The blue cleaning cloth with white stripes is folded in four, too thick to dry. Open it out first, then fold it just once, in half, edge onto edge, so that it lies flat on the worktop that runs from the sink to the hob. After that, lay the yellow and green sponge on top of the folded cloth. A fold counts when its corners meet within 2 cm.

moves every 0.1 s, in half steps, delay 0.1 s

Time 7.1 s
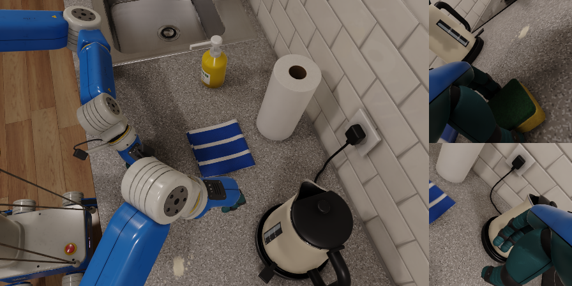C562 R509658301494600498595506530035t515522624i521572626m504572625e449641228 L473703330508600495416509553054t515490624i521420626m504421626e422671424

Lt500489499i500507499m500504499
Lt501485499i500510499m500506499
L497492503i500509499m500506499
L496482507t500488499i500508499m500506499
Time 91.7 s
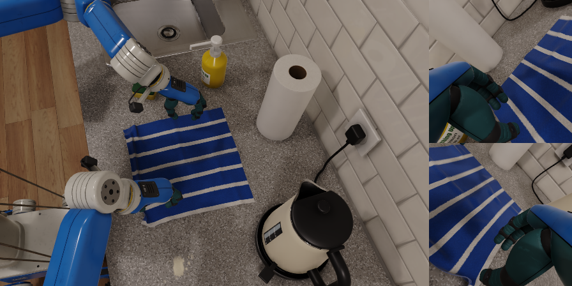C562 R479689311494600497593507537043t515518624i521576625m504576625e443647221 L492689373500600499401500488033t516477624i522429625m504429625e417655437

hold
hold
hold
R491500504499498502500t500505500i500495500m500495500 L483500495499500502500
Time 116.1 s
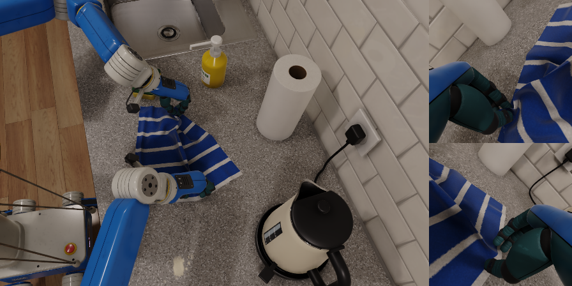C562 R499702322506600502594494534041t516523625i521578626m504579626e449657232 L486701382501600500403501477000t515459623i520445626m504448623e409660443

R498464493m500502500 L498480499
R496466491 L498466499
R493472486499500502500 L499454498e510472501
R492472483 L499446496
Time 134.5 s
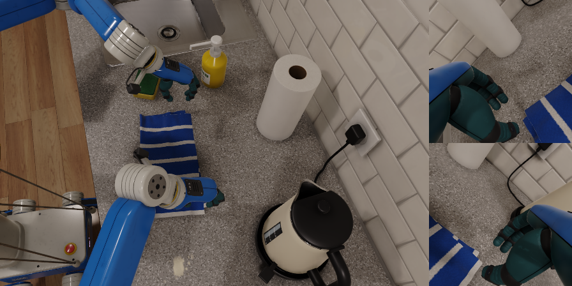C562 R503689313500600500598500521033t515523625i521571625m504571625e449651230 L489687384500600500402500480032t515477624i521430625m504430625e411653443

R506512500502500492500 L504514493497500510500
R513522499504500486500 L507528487498500516500
R519532499505500481500 L509538482497500520500
R523538498504500478500 L509544480494500521500
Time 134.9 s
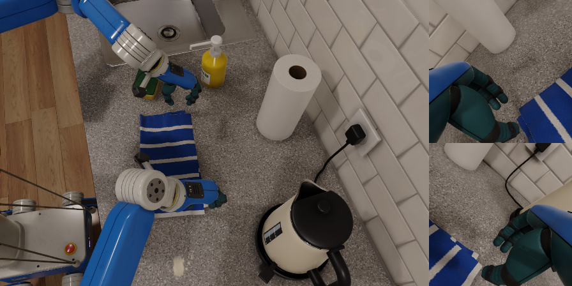C562 R506692313507600502598493520033t515523625i521571625m504571625e448653229 L490691383492600499402492480032t515477624i521430625m504430625e413654441

R521540497503500480500 L509544482494500521500
R515534498504500485500 L507540487496500515500
R509528498503500490500 L504532493497500510500
R502520501502500494500e493524502 L501522496
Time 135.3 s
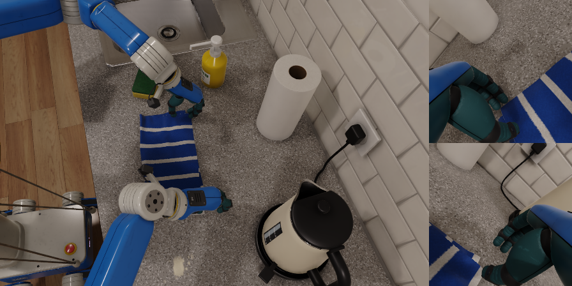C562 R511701313519598504596480520033t515523625i521571625m504571625e446659227 L491701379479598495404478480032t515477624i521430625m504430625e418658435

R499516502 L498516499
R498512501 L498512501
R498506499 L498508501
R498506499 L498504499
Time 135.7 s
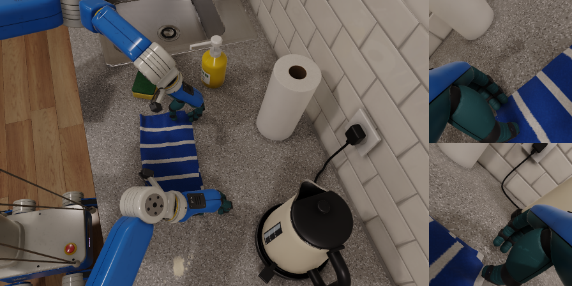C562 R511703313521598504596479520032t515524624i521571625m504571625e445662228 L491703379479598495404478480032t515477624i521430625m504430625e418659435

Rt501499500
hold
Rt501498500
hold
L498502501i501498500
R501504502 Li501498501
R505504505 L495502505
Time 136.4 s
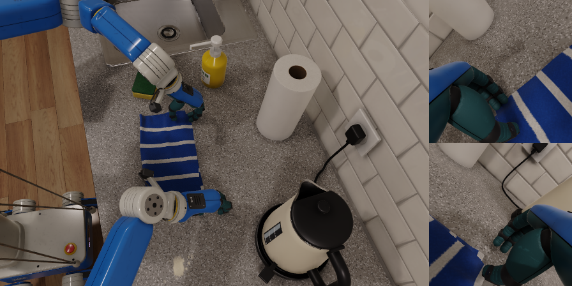C562 R511703313521598504596479520033t515523624i521571625m504571625e445662228 L491703379479598495404479480032t515477624i521430625m504430625e418660435

R506504508t501498501 L494502507
R508504510 L494502509501500502500
R507504512 L494502509
R508504510 L494502509i499498500
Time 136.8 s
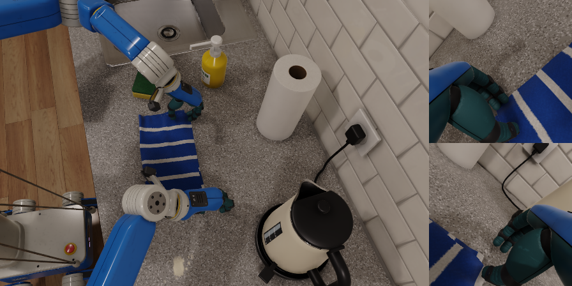C562 R512703315521598504596479520034t514522625i521571625m504571625e446662230 L490703380479598496404478480032t515477624i522430626m504430625e417659436

R504504507t502499500 L494504507
R503504505
L497502505
R499504502
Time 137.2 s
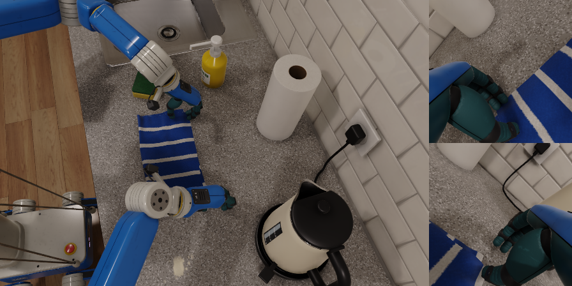C562 R513703315521598504596479520034t515523624i521571625m504571625e447662231 L490703381479598496404478480032t515477624i521430625m504430625e416659436

hold
hold
R499494502498498501500 L498496501500500500500
R499486502495492503500 L498488501501500496500
R499478502493486504500 L498476501502500492500
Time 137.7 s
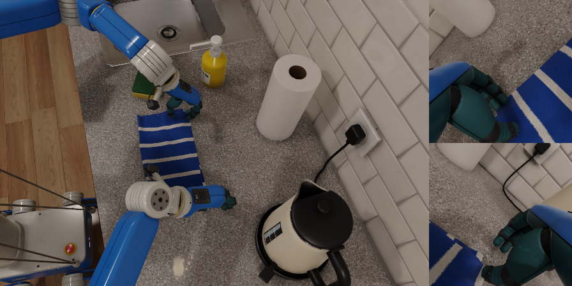C562 R513703316520598504596480521034t516522624i521571625m504571625e447661231 L490703381479598496404478480032t515477624i521429625m504430625e416659437

R498474501490482508500t499501500 L496466501503500490500i500501500
R491480502489478510500 L490456506502500486500e492478514
R485490502487476509500 L487452511502500486500
R479496503487476509500 L483448518504500486500
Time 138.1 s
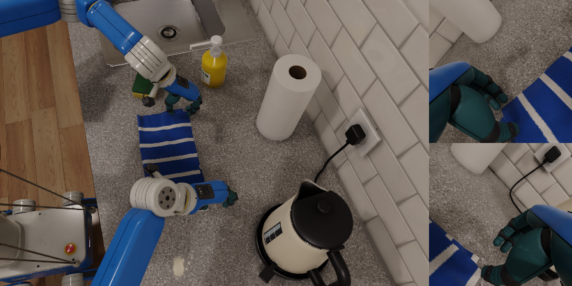C562 R513700316514599499593487535033t515523624i521571625m504571625e449656230 L489697382487599497403486480032t515477624i521429626m504430625e414655440

R474496504489478510500 L480448520503500488500
R474498505492484508500 L480456520503500490500
R478498505494488507500 L484468514502500494500
R487498503497494503500 L490482508
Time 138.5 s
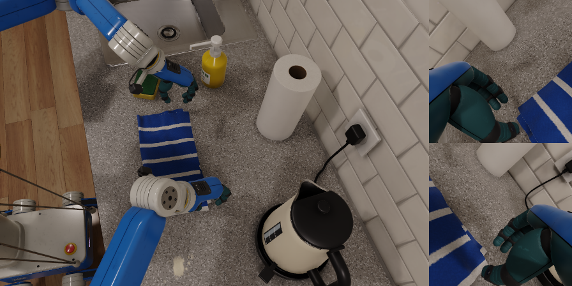C562 R508700316509599494588495548033t515523624i521571625m504571625e449653230 L486688385495600499402494480032t515477624i521429626m504430625e410652444

hold
hold
hold
R498504501
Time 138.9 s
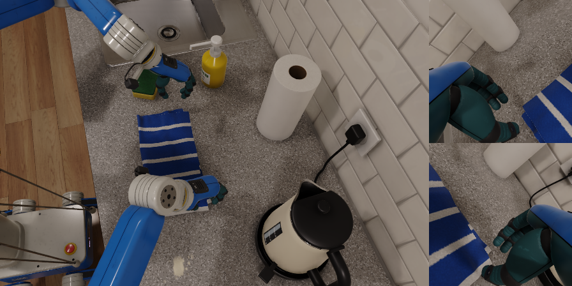C562 R507700316508599493587496550033t515523624i521571625m504571625e449653230 L486686386495600499402495480032t515477624i521429626m504430625e410652445

R498512501
R498520501
R498520501
R498518501
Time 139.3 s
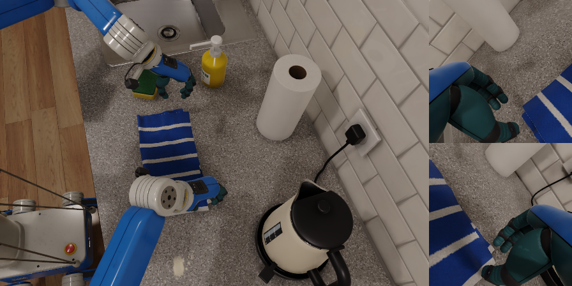C562 R507703317508599493587497550033t515523624i521571625m504571625e449655231 L486686386495600499402495480032t515477624i521429626m504430625e410652445

R498512499
R498506499
hold
hold
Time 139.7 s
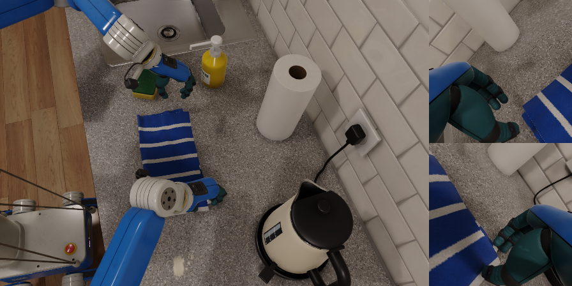C562 R507704317508599493587496550033t515523624i521571625m504571625e449656231 L485686386495600499402495480032t515477624i521429626m504430625e410652445

hold
Rt502511500
hold
hold
hold
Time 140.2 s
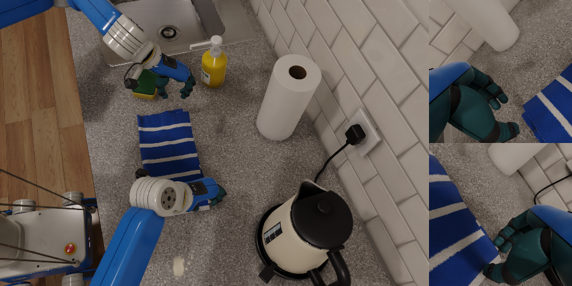C562 R507704317508599493587497550026t515530625i521571625m504571625e449656231 L485686386495600499402495480032t515477624i521429626m504430625e410652444

hold
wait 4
L505512495499500504500
L511526489497500510500
L517546482495500517500
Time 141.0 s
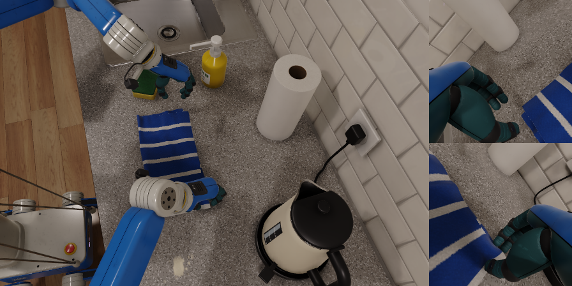C562 R507704317508599493587496550024t515532624i521571625m504571625e449656231 L486688385493600499402493480032t515477624i521429626m504430625e411653443

L519556476495500519500
L516558477495500517500
L513550481498500514500
L509536490498500508500
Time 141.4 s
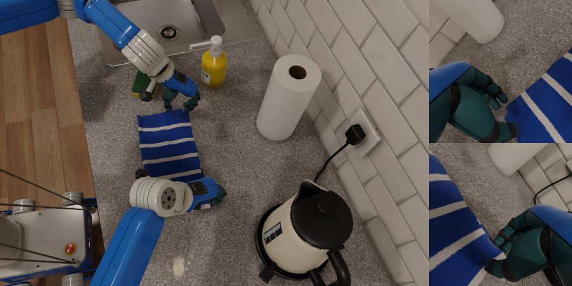C562 R507704317508599493587496550024t515532625i521571625m504571625e449656231 L489697381482598496404482480032t515477624i521429626m504430625e415656438

L503524497
L499516502500500500500
L499510502
hold
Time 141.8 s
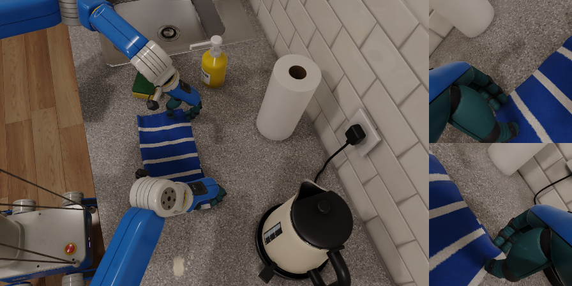C562 R507704317508599493587496550024t515532624i521571625m504571625e449656231 L490703380478598495404478480032t515477624i521430625m504430625e417659436

hold
R500506500500504500500
R500506500500510500500 L497504503
R499506502500516500500 L497504505i501498500
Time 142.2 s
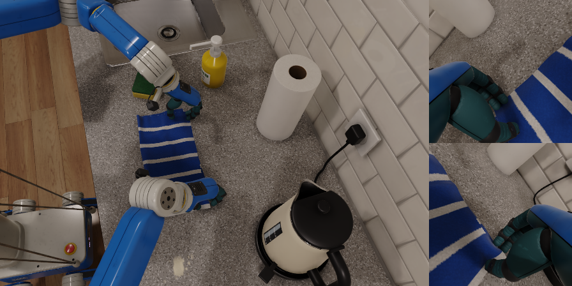C562 R507704317508599493588496547023t515533624i521571625m504571625e449656231 L490703380479598496404479480032t515477624i521430625m504430625e417659436

R497506503500518500500 L496504509
R497504503497512503500 L497504510
R499504504496506507500 L497502512
R505500505491504518500 L495502511
